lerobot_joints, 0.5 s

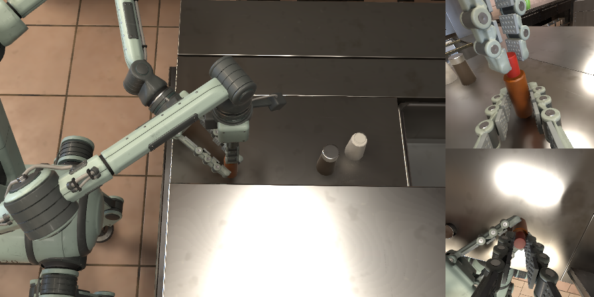R joints 133 5 -127 55 -39 94 32, 620 -39 114, 0 0 -100, 8 -100 0, 16. L joints 104 43 -100 122 -151 39 77, 613 -34 48, 74 -61 -30, -64 -77 0, 26. Torso joints 243. Camera 616 -558 1182, -1 44 -90, 100 2 0
{"right_j1.pos": 132.9, "right_j2.pos": 5.4, "right_j3.pos": -126.6, "right_j4.pos": 55.0, "right_j5.pos": -38.9, "right_j6.pos": 94.3, "right_j7.pos": 32.2, "right_grip.pos": 14, "left_j1.pos": 104.0, "left_j2.pos": 43.4, "left_j3.pos": -100.0, "left_j4.pos": 122.1, "left_j5.pos": -151.0, "left_j6.pos": 38.9, "left_j7.pos": 77.2, "left_grip.pos": 22, "t1.pos": 243.0}

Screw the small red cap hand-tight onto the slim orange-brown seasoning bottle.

{"right_j1.pos": 133.8, "right_j2.pos": 5.1, "right_j3.pos": -128.5, "right_j4.pos": 55.6, "right_j5.pos": -37.4, "right_j6.pos": 93.2, "right_j7.pos": 97.1, "right_grip.pos": 0, "left_j1.pos": 104.2, "left_j2.pos": 43.4, "left_j3.pos": -100.1, "left_j4.pos": 122.2, "left_j5.pos": -150.8, "left_j6.pos": 39.0, "left_j7.pos": 77.0, "left_grip.pos": 0, "t1.pos": 242.6}
